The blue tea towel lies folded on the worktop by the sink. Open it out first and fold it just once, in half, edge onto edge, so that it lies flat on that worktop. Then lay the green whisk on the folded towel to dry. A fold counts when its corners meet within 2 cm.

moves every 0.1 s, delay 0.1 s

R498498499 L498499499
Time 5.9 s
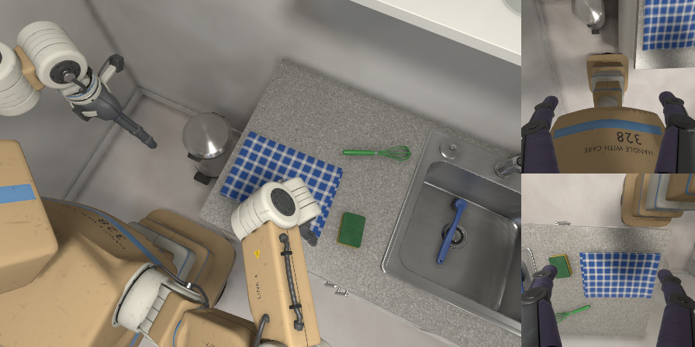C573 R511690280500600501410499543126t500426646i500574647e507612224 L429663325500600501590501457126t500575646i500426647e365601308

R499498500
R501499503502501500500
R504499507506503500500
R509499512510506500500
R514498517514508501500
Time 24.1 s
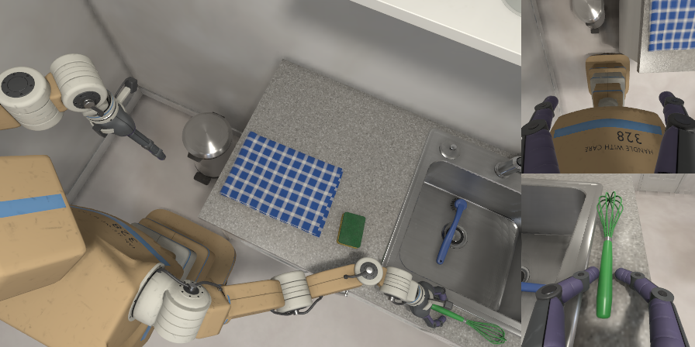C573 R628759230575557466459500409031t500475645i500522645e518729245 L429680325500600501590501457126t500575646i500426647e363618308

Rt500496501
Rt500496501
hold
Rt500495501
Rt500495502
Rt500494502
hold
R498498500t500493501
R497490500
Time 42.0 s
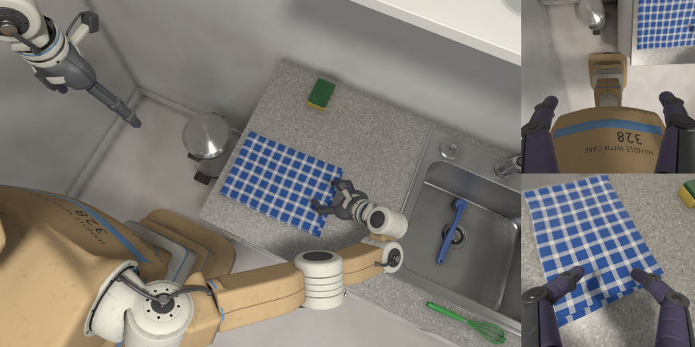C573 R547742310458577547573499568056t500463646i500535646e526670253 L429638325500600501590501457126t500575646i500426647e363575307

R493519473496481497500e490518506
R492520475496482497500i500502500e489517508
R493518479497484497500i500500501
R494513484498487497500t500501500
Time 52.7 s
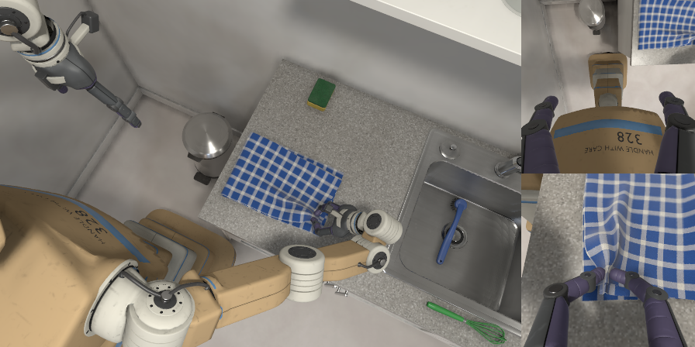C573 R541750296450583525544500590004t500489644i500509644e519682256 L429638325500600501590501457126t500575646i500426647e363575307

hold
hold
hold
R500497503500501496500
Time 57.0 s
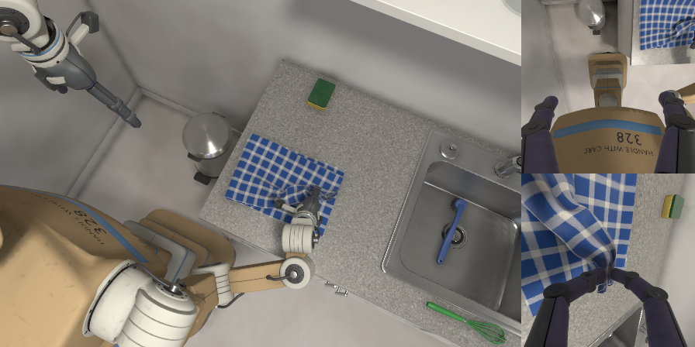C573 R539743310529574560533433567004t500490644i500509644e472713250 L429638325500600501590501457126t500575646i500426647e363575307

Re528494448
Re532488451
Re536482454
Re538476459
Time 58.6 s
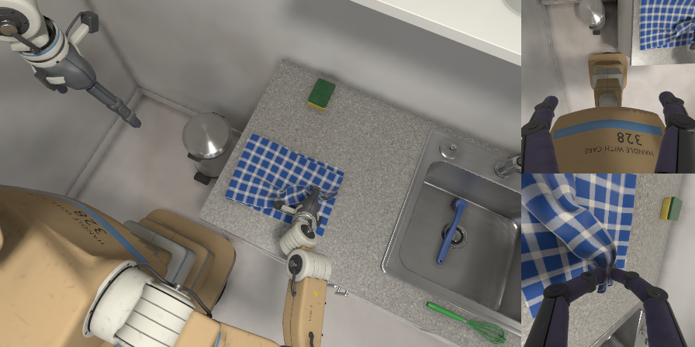C573 R538743310529573562532432566004t500490644i500509644e515682210 L429638325500600501590501457126t500575646i500426647e363575307

R493492498499499503500
R486485497497498506500
R478478495495497510500
R471475493494496514500
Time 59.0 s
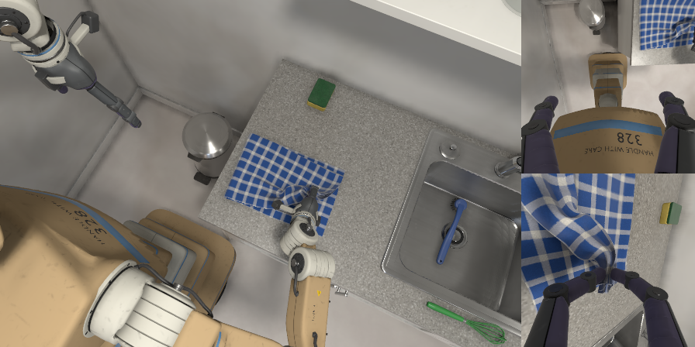C573 R533738309521577560536437569004t500490644i500509644e518677211 L429638325500600501590501457126t500575646i500426647e363575307

R467477491493495516500
R465482491492495516500
R462487491491495516500
R462492493490496514500
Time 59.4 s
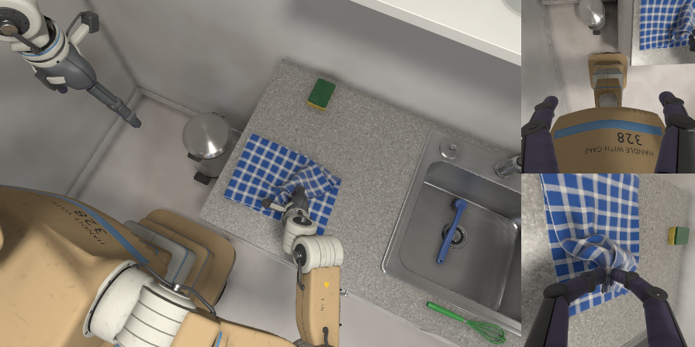C573 R519731306500585552543453577003t500489644i500509644e524671216 L429638325500600501590501457126t500575646i500426647e363575307

R458498494487497511500e509500530
R454502495485497508500e509501542
R453505496483498505500e508499549
R452507497483498505500i500476487e507492555
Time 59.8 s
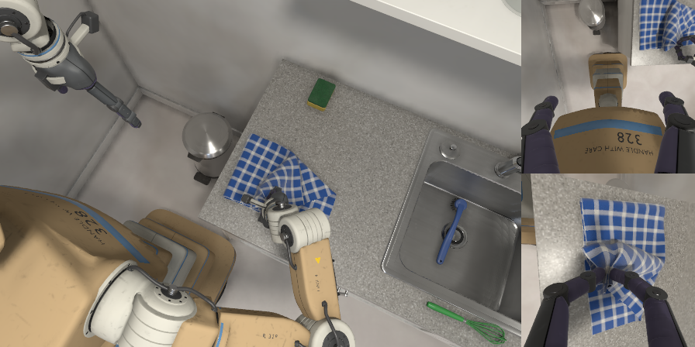C573 R504732303489592537545471585003t500489644i500508644e526671226 L429638325499600501590501457126t500575646i500426647e363575307

R454509499483497504500e505485558
R458513500484498503500e499488558
R461517502486499499500t500518491
R462522503489499494500e484501558
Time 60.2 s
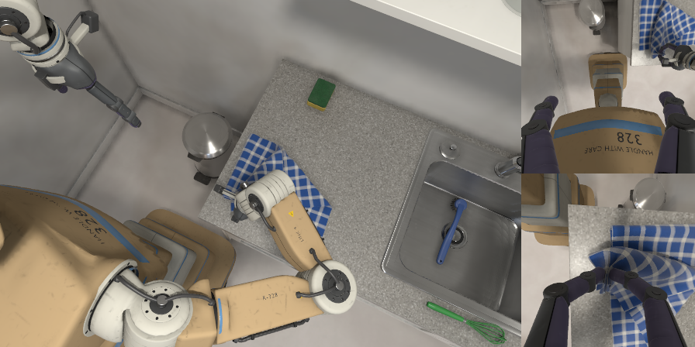C573 R484739303485598513544495590003t500489644i500508644e526668254 L429638325499600501590501457126t500575646i500426647e363576306

R464527504492499492500i500476487e478501558
R469529505493500491500e474500553
R477527503494500491500e473501545
R485520503497500492500e477500532
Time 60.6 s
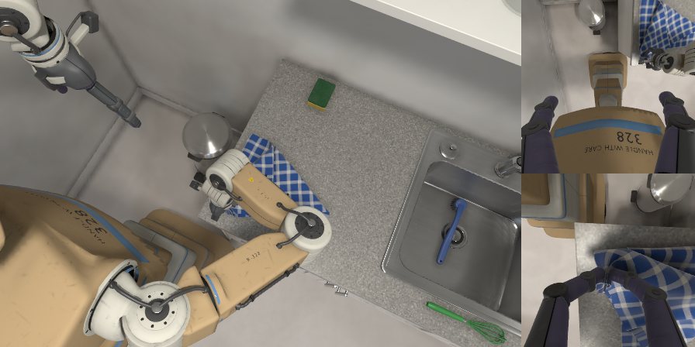C573 R472751305497600502543500590003t500489645i500508644e516668276 L429638325500600501590501457126t500575646i500426647e363575306

R492511501499500495500
hold
hold
hold
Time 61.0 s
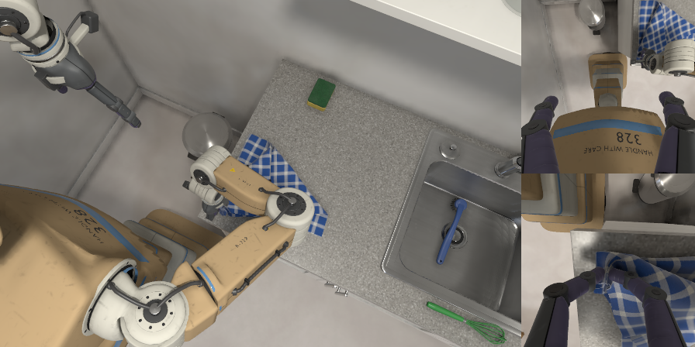C573 R471754305501600501543498590003t500489645i500508644e512669281 L429638325500600501590501457126t500575646i500426647e363575306

hold
hold
hold
R499500499
hold
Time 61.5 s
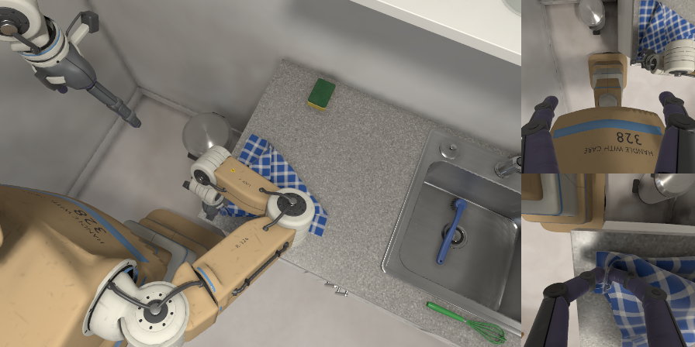C573 R471754305501600501543498590003t500489645i500508644e512669281 L429638325500600501590501457126t500575646i500426647e363575307

hold
hold
hold
R496502496
R494504493t500518491e499500502
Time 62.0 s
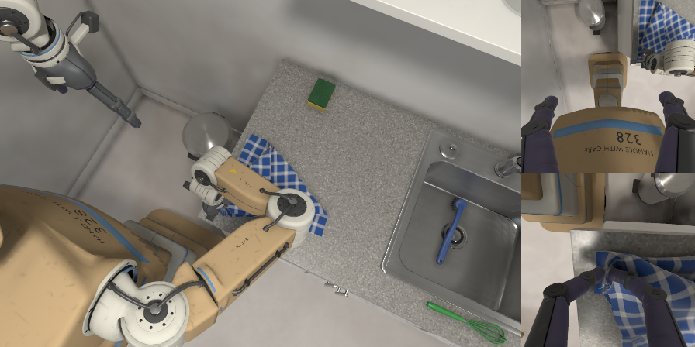C573 R471755305501600501543498590003t500489645i500508644e512669280 L429638325500600501590501457126t500575646i500426647e363575306

R495504493t500509495i500487493
R497502496t500492500i500508501e500496502
R498501498t500480501i500524503
Rt500478501i500527503
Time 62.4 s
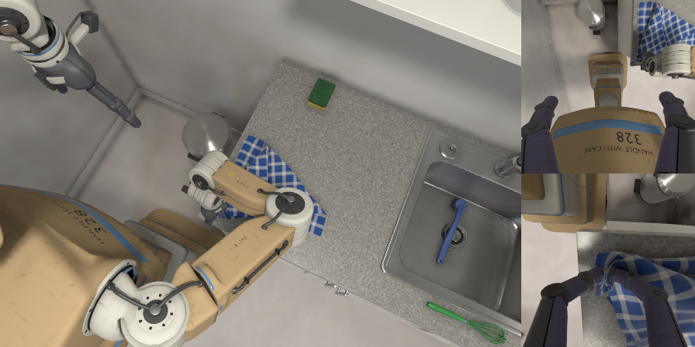C573 R469756303501600501543498590009t500484645i500510643e512669281 L429638325500600501590501457126t500575646i500426647e363575306

Ri500526502
Rt500495500i500518500
Ri500513500
hold
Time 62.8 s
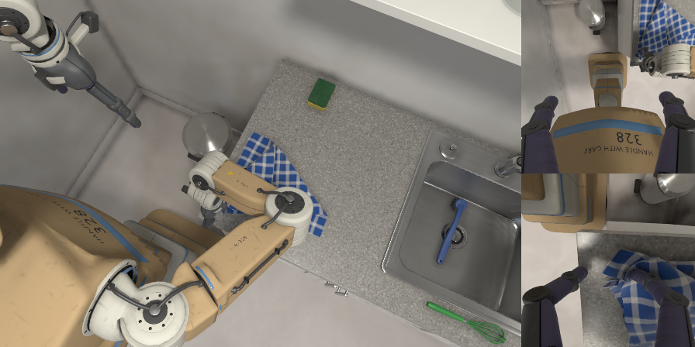C573 R469757303501600501543498590056t500466646i500538646e512668281 L429638325500600501590501457126t500575646i500426647e363575307

Ri500503501
Ri500504500
Rt500507499i500489499
Rt500499500i500495500
Ri500495501
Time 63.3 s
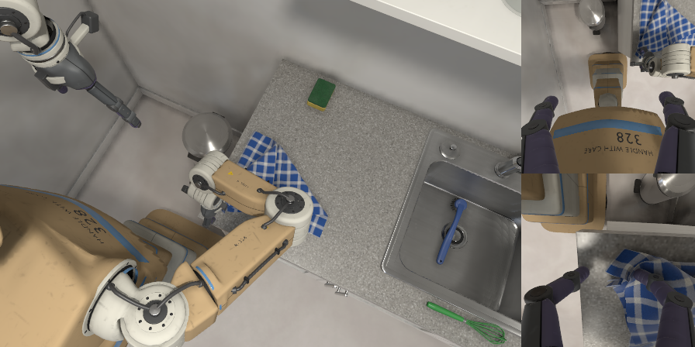C573 R469757303501600501543498590052t500469645i500538646e512668281 L429638325500600501590501457126t500575646i500426647e363575307

Ri500498501
R499499499499500500500
Ri500497500
hold
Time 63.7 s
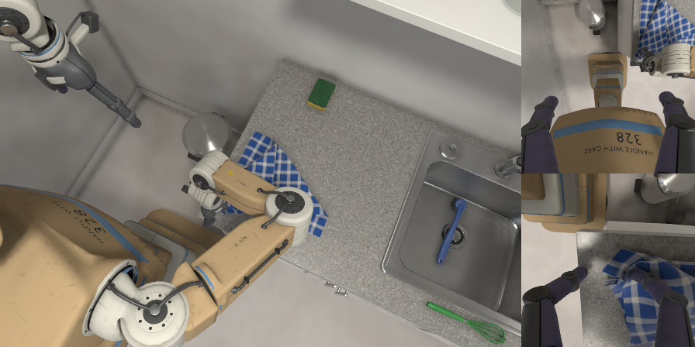C573 R469757303501600500543499590054t500465646i500535647e512668281 L429638325500600501590501457126t500575646i500426647e363575307

hold
R499489499502501503500i500498500e509490495
R501479499504503507500
R504473499506506510500
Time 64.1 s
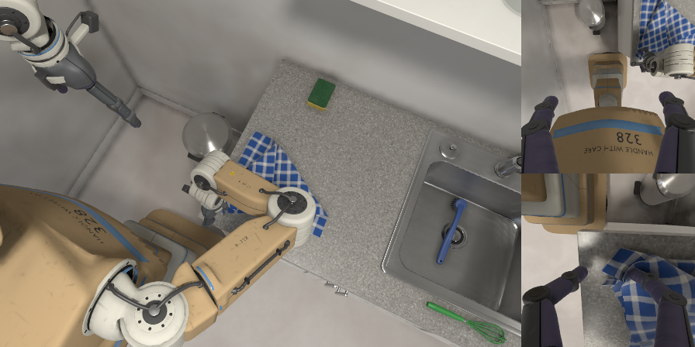C573 R470754303498600502544499590052t500465646i500534647e513667281 L429638325500600501590501457126t500575646i500426647e363575307

R509473499507508512500i500501500
R517476499508511511500i500501500
R524481498508513509500
R531485497508515508500
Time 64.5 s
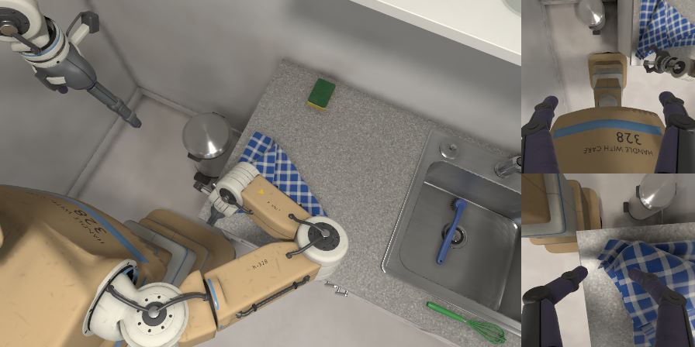C573 R475744303485598514556497583052t500465646i500534647e525661266 L429638325500600501590501457126t500575646i500426647e363575307

R538487497508515508500
R543489497508515508500
R546490496508515507500
R547491495508515507500
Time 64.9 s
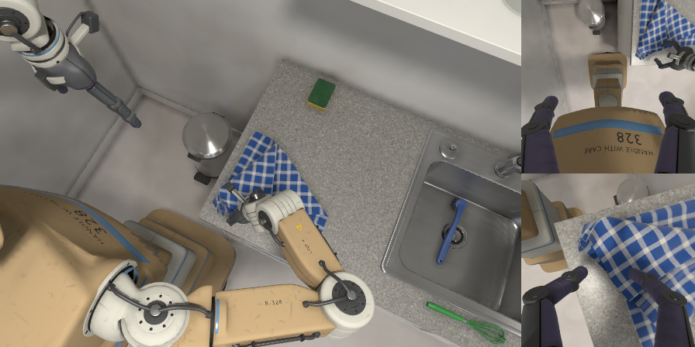C573 R491739302478593528573496569052t500465646i500534647e532656242 L429638325500600501590501457126t500575646i500426647e363575307

R546491494509515507500
R542493493509515508500
R540496492509516508500
R533498492508516506500
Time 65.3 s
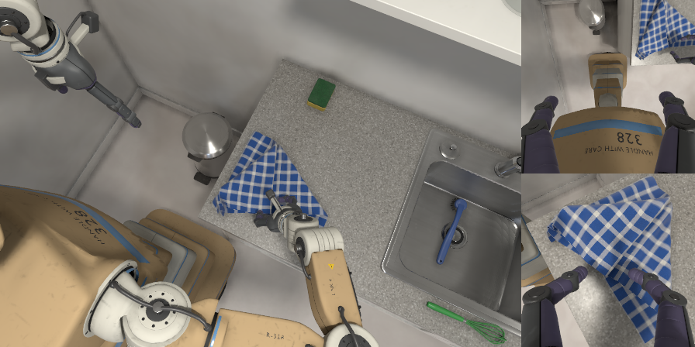C573 R513737300476586546588498548052t500465646i500534647e531649219 L429638325500600501590501457126t500575646i500426647e363575307

R528498491507516504500t500499500i500501500
R523499491506517502500
R522501491505518501500
R521503491505519500500i500501500
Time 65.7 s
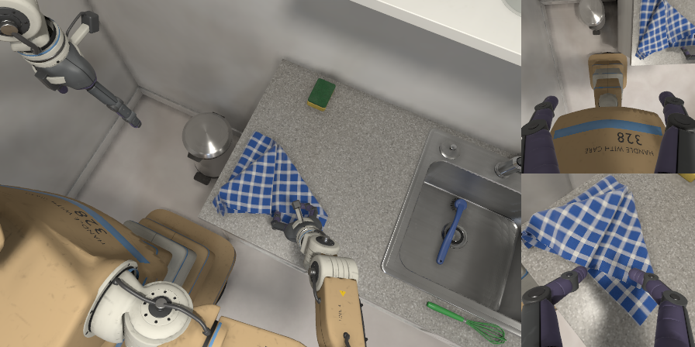C573 R523737297484581557596499529054t500465646i500535647e529647213 L429638325500600501590501457126t500575646i500426647e363575307

R521504491505518500500t500499500i500501500
R520506491504518500500
R519506491504519499500t500499500i500501500
R517507492504519499500
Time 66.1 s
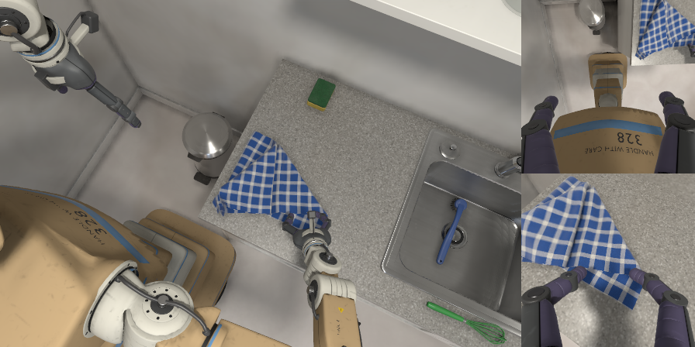C573 R534740293502577564600498499055t500464646i500535647e527646209 L429638325500600501590501457126t500575646i500426647e363575307

R515509493505518500500t500499500i500501500
R513511493505518500500i500501500
R512512493504518499500
R508510494503515499500
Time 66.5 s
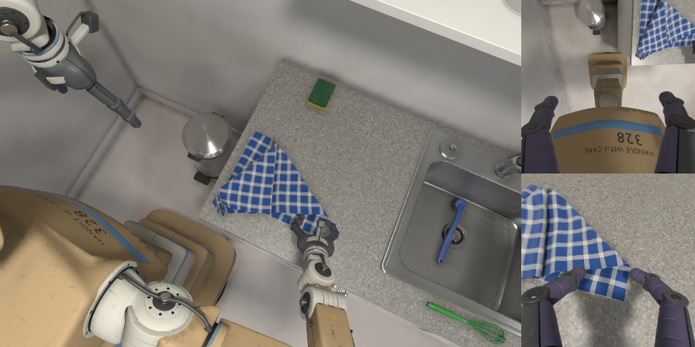C573 R540744291516573566597499477057t500463646i500536646e527647209 L429638325500600501590501457126t500575646i500426647e363575307

R505507496503511500500
R502503498502506500500
R500500499
hold
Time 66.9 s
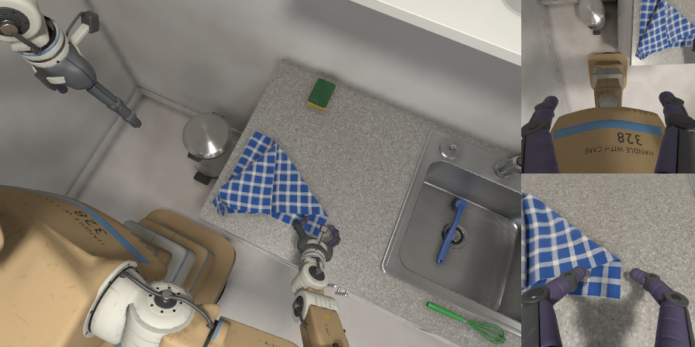C573 R542747289525571566593500464057t500463646i500536646e528651211 L429638325500600501590501457126t500575646i500426647e363575307

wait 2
L499500499500499499500
L502504500499497499500
L505510500497495498500
L509517500495492498500
